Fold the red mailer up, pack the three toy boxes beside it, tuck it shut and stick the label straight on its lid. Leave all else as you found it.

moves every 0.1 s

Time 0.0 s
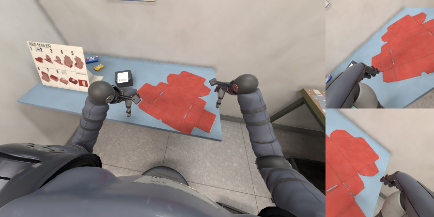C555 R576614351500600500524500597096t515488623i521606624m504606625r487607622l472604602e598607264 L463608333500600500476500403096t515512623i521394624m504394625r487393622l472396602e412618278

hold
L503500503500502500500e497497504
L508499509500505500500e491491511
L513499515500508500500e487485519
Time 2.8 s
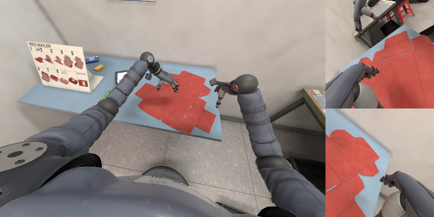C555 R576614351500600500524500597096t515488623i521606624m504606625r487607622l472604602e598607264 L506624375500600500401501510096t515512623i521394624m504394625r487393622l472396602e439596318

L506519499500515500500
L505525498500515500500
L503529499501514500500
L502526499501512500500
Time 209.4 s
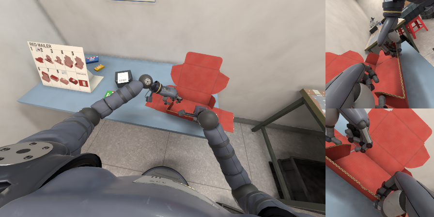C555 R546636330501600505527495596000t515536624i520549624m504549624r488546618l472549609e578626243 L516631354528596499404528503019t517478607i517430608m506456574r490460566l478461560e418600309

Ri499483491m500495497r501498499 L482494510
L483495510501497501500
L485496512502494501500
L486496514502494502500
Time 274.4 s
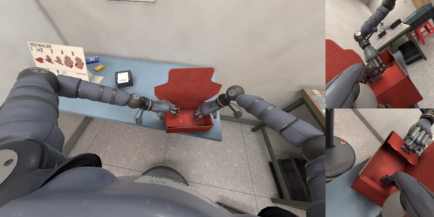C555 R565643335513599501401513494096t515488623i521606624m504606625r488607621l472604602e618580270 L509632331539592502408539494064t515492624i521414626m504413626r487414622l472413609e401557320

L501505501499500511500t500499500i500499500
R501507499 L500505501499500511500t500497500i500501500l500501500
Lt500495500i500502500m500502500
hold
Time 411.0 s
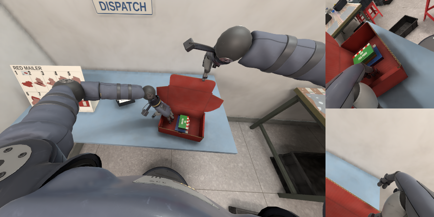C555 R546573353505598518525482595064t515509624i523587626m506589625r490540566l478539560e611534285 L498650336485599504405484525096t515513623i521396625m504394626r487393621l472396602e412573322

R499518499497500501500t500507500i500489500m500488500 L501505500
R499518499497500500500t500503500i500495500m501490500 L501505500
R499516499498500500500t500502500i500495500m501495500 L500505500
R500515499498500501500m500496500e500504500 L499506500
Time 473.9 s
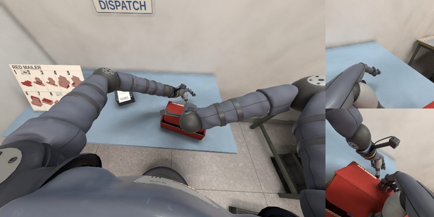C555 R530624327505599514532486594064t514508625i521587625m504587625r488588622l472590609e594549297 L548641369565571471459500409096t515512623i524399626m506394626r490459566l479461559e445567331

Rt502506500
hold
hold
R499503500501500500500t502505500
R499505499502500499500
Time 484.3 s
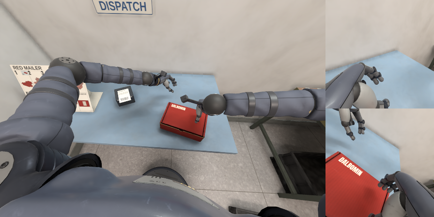C555 R548622327497600491532509594066t515507624i521587626m504587625r488588622l472590609e613545284 L515626384560579491472511405040t515480624i524426625m506424625r490459565l479461559e420556329

R530499503504500499500 L453487504511490506500t500496499i500506499m500505499r500501500l500499500
R529499503504500499500 L456491502511489506500t500499500i500502500m500502500r500500501l500500501e461515477
R527500503504500498500 L461496499511489507500t500498500i500501500m500501500
R523500503 L466499492511489507500t500494500i500502500m500503500r500500499l500500499
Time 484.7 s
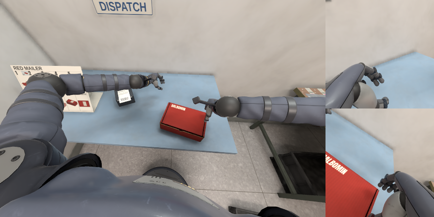C555 R560622329499600497533503595066t515507624i521587626m504587625r488588622l472590609e621544276 L496623385551585514486525404033t515477624i524430625m506428625r490460566l479461560e402564319

R518501502502500499500 L468501482511489507500t500499500i500501500m500501500r501500500l501500500
R512501501 L469500472512489507500t500501500m500501500r501500500l501500500
R506501500 L471500464512489507500i500499500r500500501l500500501
L472502458512489507500e480508479
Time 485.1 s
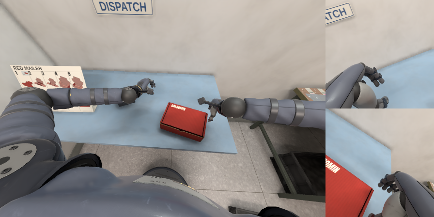C555 R564622330499600498532502595066t515507624i521587626m504587625r488588622l472590609e624545271 L482623374538585537498541409031t515476624i524430625m506430625r490460566l479461560e391570308

L472503456512489507500
L472503458511489507500
L472503463511489507500
L473504470511489507500
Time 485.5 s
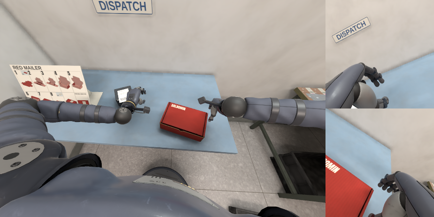C555 R564622330499600498533502595066t515507624i521587626m504587625r488588622l472590609e624544271 L469622358522580557508556418031t515476624i524430625m506430625r490460566l479461560e385572300

L475505480511489507500e500510494
L474507489511488507500
L472511495512488508500
L470514498512489508500
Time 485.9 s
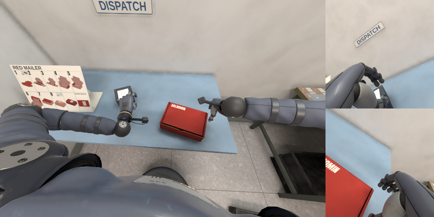C555 R564622330499600498533502595066t515507624i521587626m504587625r488588622l472590609e624544271 L456625354503569572514571431031t515476624i524430625m506430625r490460566l479461560e384577297

L470517499511489508500
L472519499511488507500e508515500
L475521499512488507500
R500500500 L480520501512489507500
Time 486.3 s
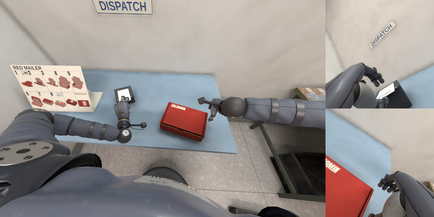C555 R564622330499600498533502595066t515507624i521587626m504587625r488588622l472590609e624544271 L444632354483555582517583447031t515476624i524430625m506430625r490460566l479461560e387584296

L486520502510489507500e515526498
L492517503509491506500
L497513505507493505500e514522496
L499508505504495503500
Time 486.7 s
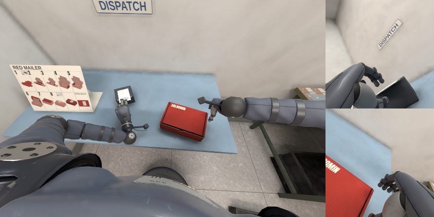C555 R564621330499600498532502595066t515507624i521587626m504587625r488588622l472590609e624544271 L440638356469543585515590460031t515476624i524430625m506430625r490460566l479461560e394593295

hold
hold
hold
hold
L499500503
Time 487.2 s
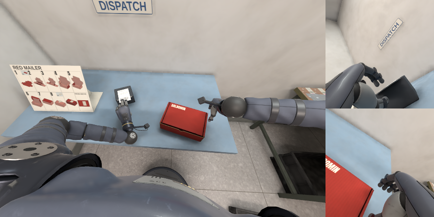C555 R564622330499600498533502595066t515507624i521587626m504587625r488588622l472590609e624544271 L440639356468543584515590460031t515476624i524430625m506430625r490460566l479461560e395595295

L498500506e498502496
L497500508
L496500510
L495499512
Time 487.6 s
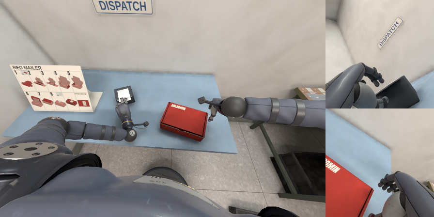C555 R564621330499600498532502595066t515507624i521587626m504587625r488588622l472590609e624544271 L439638360468543585515590460031t515476624i524430625m506430625r490460566l479461560e394595294

L494500513
L495500512
L495499511
L497499509
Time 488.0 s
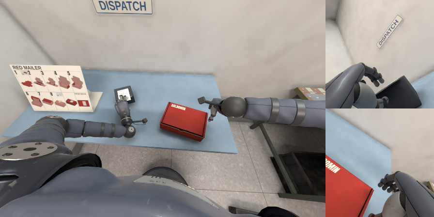C555 R564621330499600498533502595066t515507624i521587626m504587625r488588622l472590609e624544271 L436638365468543584515590460031t515476624i524430625m506430625r490460566l479461560e394594295

L498500506
L500500503
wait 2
L500500500
Lt500496500i500503500m500504500
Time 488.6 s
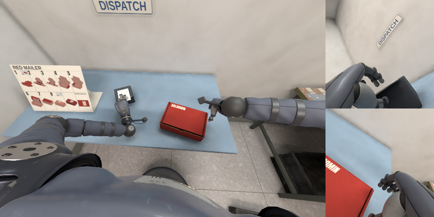C555 R564621330499600498533502595066t515507624i521587626m504587625r488588622l472590609e624544271 L436638366468543584515590460031t515476624i524430625m506430625r490460566l479461560e394593295

Li500504500m500505500
L500499500t500496500i500504500
Lt500496500i500504500m500505500
L500499500i500504500m500505500
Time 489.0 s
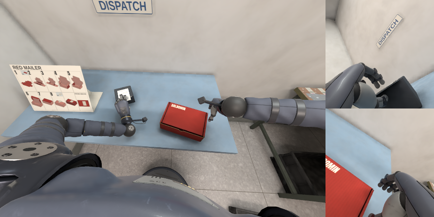C555 R564621330499600498533502595066t515507624i521587626m504587625r488588622l472590609e624544271 L436638366468543584515590460022t515472624i524434625m506435625r490460566l479461560e394593295

Lt500497500i500504500m500505500
Lt500497500i500504500m500505500
Lt500496500i500504500m500505500
Lt500496500i500505500m500505500
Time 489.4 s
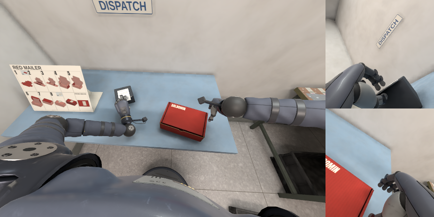C555 R564621330499600498533502595066t515507624i521587626m504587625r488588622l472590609e624544271 L436638366468543584515590460012t515468624i524439625m506442625r490460566l479461560e394593295

Lt500496500i500505500m500505500
Lt500496500i500505500m500505500
Lt499496500i500505500m501500500
Lt499496500i500505500
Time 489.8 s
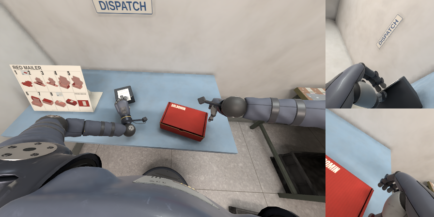C555 R564621330499600498533502595066t515507624i521587626m504587625r488588622l472590609e624544271 L436638366468543585515590460003t515463624i524445626m506445626r490460566l479461560e394593295

Lt500496500i500505500m500499499
Lt500496500i500500499
Lt500497499i499504499m500503499r500500499l500500499
Lt501491497i498506497m500506498r500500497l500500498
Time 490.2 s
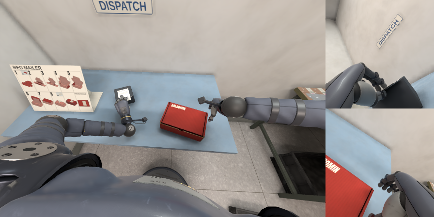C555 R564621330499600498533502595066t515507624i521587626m504587625r488588622l472590609e624544271 L436638366468543585515590460001t515461625i525445626m506445625r490460566l479461560e394593295

Lt501487495i497510496m499508497l501500497
Lm499507497r500500497
L500501500500500500500r500500497l501499497
Lr500500497
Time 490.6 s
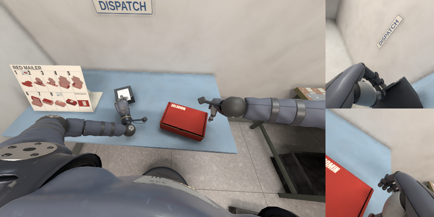C555 R564621330499600498533502595066t515507624i521587626m504587625r488588622l472590609e624544271 L436638366468542585515591461000t515459624i524447626m506446625r490460563l479460557e394593295

Lt502489496r500500497l500500498
L500500500r500500497l500500498
L500499499500500500500
L501497498501500501500r500499497l500499498
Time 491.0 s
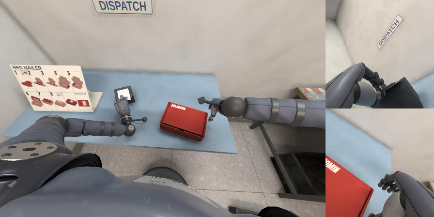C555 R564621330499600498533502595066t515507624i521587626m504587625r488588622l472590609e624544271 L436637366468542585515591461000t515459624i524447625m506447625r490460559l479460554e394593295

L501496497502500501500
L502496496502500501500
L502495494503500501500m500506497r500499499l500499498
L503495494503500501500
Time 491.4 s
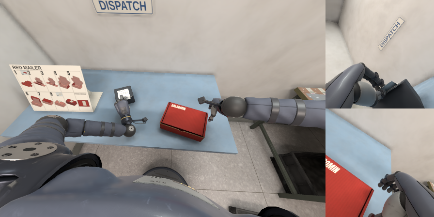C555 R564621330499600498533502595066t515507624i521587626m504587625r488588622l472590609e624544271 L437636365467539586514592464000t515459624i523448625m506447625r490459557l479459552e394594295

L502495496503500501500e499503496
L501495498t501489496i499507498r499499499
L500496497502500501500
L501495497503500501500e499503495
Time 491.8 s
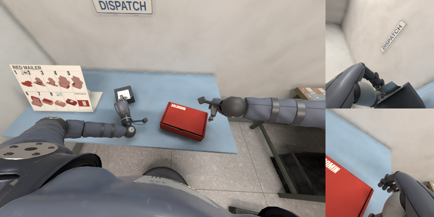C555 R564621330499600498532502595066t515507624i521587626m504587625r488588622l472590609e624544271 L437633364467535587513594467000t515459624i524449625m507447625r490458556l478458551e393594294

L501496496503500501500
L501496496
L502495497502500501500e499502496
L501495497503500501500
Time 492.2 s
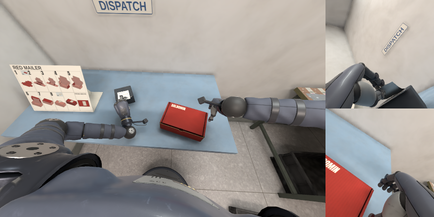C555 R564621330499600498533502595066t515507624i521587626m504587625r488588622l472590609e624544271 L438632362466532589511595470000t515459624i524449625m507447625r490458556l478458551e393596292

hold
hold
hold
L501493499501500500500e497501495
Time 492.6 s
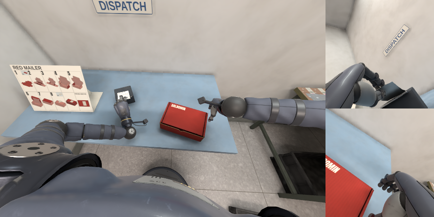C555 R564622330499600498533502595066t515507624i521587626m504587625r488588622l472590609e624544271 L438631362466530589511595472000t515459624i524449625m507447625r490458556l478458551e393596292

L501486497503500501500e495502491
L501480494504500502500e494501489
L503477492505501502500e493501489
L507476489504503501500e492501487
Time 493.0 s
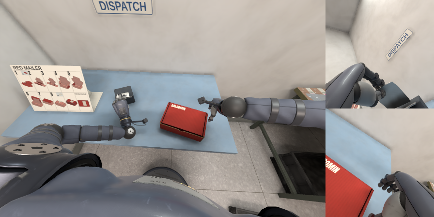C555 R564622330499600498533502595066t515507624i521587626m504587625r488588622l472590609e624544271 L439623360466525591509597477000t515459624i524449625m507447625r490458556l478458551e391597287

L511476486503505501500
L517478483502506501500
L523482481502507500500e498503493
L526486481501508500500e501508490
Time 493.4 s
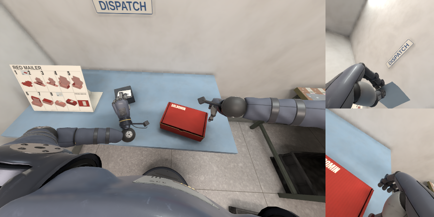C555 R564621330499600498532502595066t515507624i521587626m504587625r488588622l472590609e624544271 L446614353474522594506598479000t515459624i524449625m507447625r490458556l478458551e388596284

L526489483501508500500
L525493484501507500500
L525497484501507500500
L525498484500508500500
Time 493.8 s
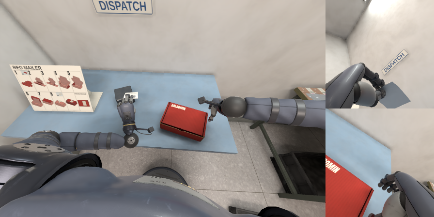C555 R564621330499600498533502595066t515507624i521587626m504587625r488588622l472590609e624544271 L457610346484521596504598479000t515459624i524449625m507447625r490458556l478458551e390600282

L527499484500508500500
L528499484500508500500
L529498485501508500500
L530499486500508500500
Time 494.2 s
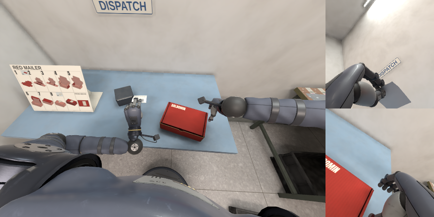C555 R564621330499600498533502595066t515507624i521587626m504587625r488588622l472590609e624544271 L470610339495521598502598479000t515459624i524449625m507447625r490458556l478458551e394604281

L531500487500508500500e515511504
L531499486500508500500
L530499485500507500500
L530500485500508500500
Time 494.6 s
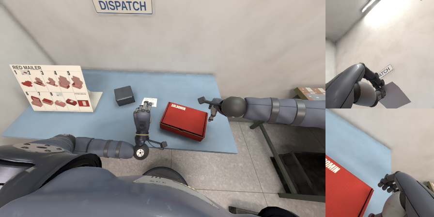C555 R564621330499600498533502595066t515507624i521587626m504587625r488588622l472590609e624544271 L483609333506521598499598479000t515459624i524449625m507447625r490458556l478458551e401609282

L530500487500508500500i498505498m499507497r500499500
L530499488500507500500e518509504
L530499489500506500500
L531500490500506500500
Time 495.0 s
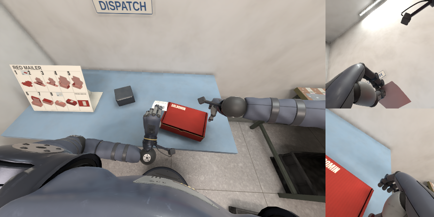C555 R564621330499600498533502595066t515507624i521587626m504587625r488588622l472590609e624544271 L497609328515521597497598479000t515459624i523449625m506448625r490457556l478458551e408614283

L531501490500506500500
L530501490500506500500
L530502491500506500500
L530502491500506500500e521507504
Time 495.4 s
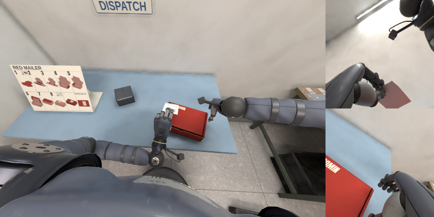C555 R564621330499600498533502595066t515507624i521587626m504587625r488588622l472590609e624544271 L510610324523521595496598480000t515459624i523448625m506448625r490457556l478458551e417618283

L530501491500506500500
L528500493500506500500
L526501493500505500500
L521501494500504500500
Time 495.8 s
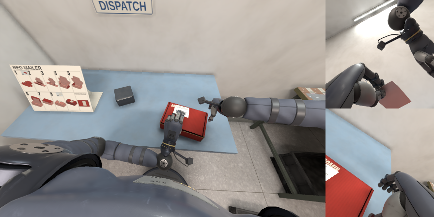C555 R564621330499600498533502595066t515507624i521587626m504587625r488588622l472590609e624544271 L523610321531521593494598480000t515459624i523448625m506448625r490457556l478458551e426621284

L515501496500503500500
L508501499500502500500
hold
hold
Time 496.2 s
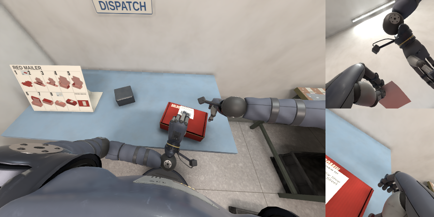C555 R564621330499600498532502595066t515507624i521587626m504587625r488588622l472590609e624544271 L527611320534521592493598480000t515459624i523448625m506448625r490457556l478458551e429622284

hold
hold
L500502500
L501504502
L501507503
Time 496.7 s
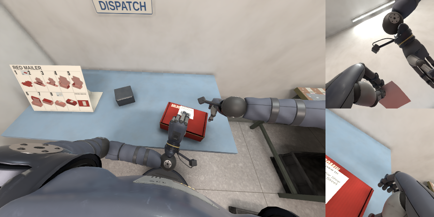C555 R564621330499600498533502595066t515507624i521587626m504587625r488588622l472590609e624544271 L527611320534521592493598480000t515459624i523448625m506448625r490457556l478458551e429622284

L501509504500501500500
L502511505
L502511505
L502511505500501500500
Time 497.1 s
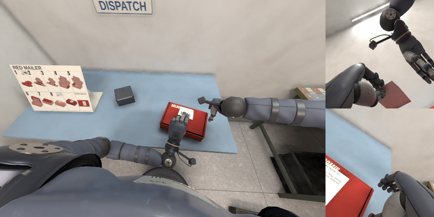C555 R564621330499600498533502595066t515507624i521587626m504587625r488588622l472590609e624544271 L528616322534521592493598481000t515459624i523448625m506448625r490457556l478458551e430622284

L502511505e502498504
L502511504
L502510504t500489496i499505498m499506496
L501508503499501500500
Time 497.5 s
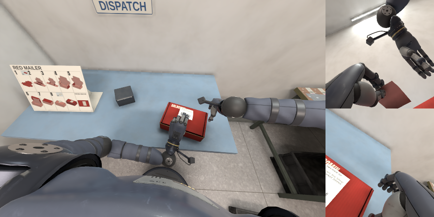C555 R564622330499600498533502595066t515507624i521587626m504587625r488588622l472590609e624544271 L529621324535520591493598481000t515459624i524448625m506448625r490457556l478458551e431622285

L501505502
L500503501
hold
hold
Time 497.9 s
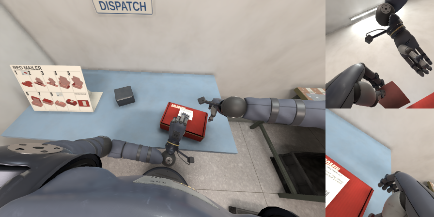C555 R564622330499600498533502595066t515507624i521587626m504587625r488588622l472590609e624544271 L529622324536521591493598480000t515459624i524448625m506448624r490457556l478458551e431622285

R498500501500497500500 L500501500
R497500501500493500500 L501501500
R496499502500489500500 L501502500500501500500
R495499502499486500500e501494497 L500502500500502500500
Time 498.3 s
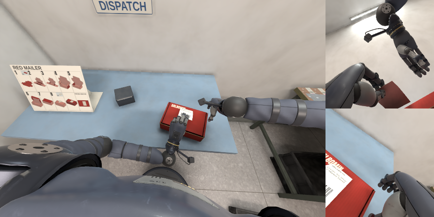C555 R563622330500600498523502597066t515507624i521587626m504587625r488588622l472590609e624544270 L530623324536521591493598480000t515459624i524448625m506448624r490457556l478458551e431622285

R494500503498484500500 L500502500
R493500503498483500500 L500502500
R492500503499482501500 L500503500
R492500503499482501500 L500503499499500501500
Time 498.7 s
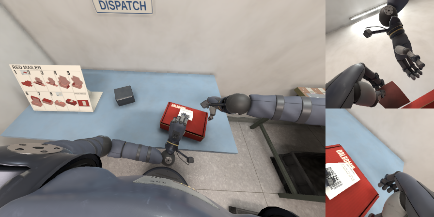C555 R560621331500600495498505600066t515507624i521587626m504587625r488588622l472590609e625541269 L530623325538521590493598480000t515459624i524448625m506448624r490457556l478458551e431621286

R493499503499482500500e498492501 L500503499498500501500
R492499502498482500500 L499503500498500501500
R492499502498482500500 L499503500497500501500
R492500502498482501500 L500502499497500501500
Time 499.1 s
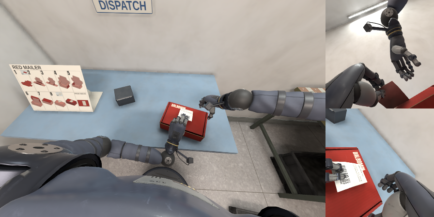C555 R557621332502600493472507596066t515507624i521587626m504587625r488588622l472590609e624538270 L529625324537525589491597477000t515459624i524448625m506448624r490457556l478458551e430622285

R492500503499482501500 L500501498497500501500
R492500503499483500500 L500501499496500502500
R491501502498483499500 L499502499496500502500
R490501502498482499500e494501509 L499502499496500501500
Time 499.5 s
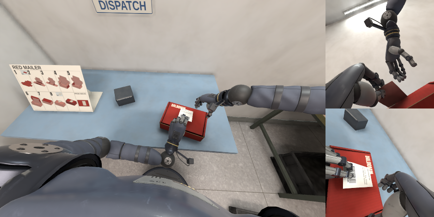C555 R553621333504600492448509585066t515507624i521587626m504587625r488588622l472590609e621535273 L529625324537530588489595472000t515459624i524448625m506448624r490457556l478458551e429622284

R490503502498482500500 L499501499496500501500
R490504502498482500500 L500501499497500502500
R491504503498482499500 L500502499497500502500
R490504503498482499500 L499502499496500501500
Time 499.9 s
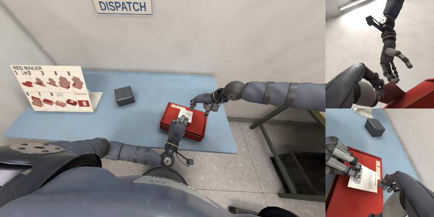C555 R549623334507599490428512568066t515507624i521587626m504587625r488588622l472590609e618538277 L529627323536536586487593467000t515459624i524448625m506448624r490457556l478458551e428622284

R490505502498482500500 L499502499496500501500
R490505501498482500500 L500502499497500502500
R491505501498483500500 L501501499497500502500
R492504502499484499500 L500501499497500501500
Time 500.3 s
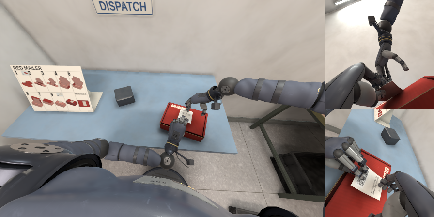C555 R545625335510599489413514546066t515507624i521587626m504587625r488588622l472590609e616543281 L529628323535541584485591462000t515459624i524448625m506448624r490457556l478458551e428622283

R493503502499487499500 L500501500497500501500
R495502501499491500500
R497501500 Lt499489496m500505498
R499500500500499500500
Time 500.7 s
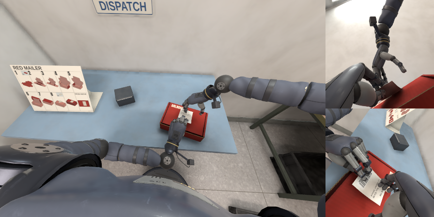C555 R543627335512599489407515534066t515507624i521587626m504587625r488588622l472590609e613547284 L529629323535544583484590459000t514459624i524448625m506448624r490457556l478458551e428622282

hold
hold
R500502500 L499500500
R501504500
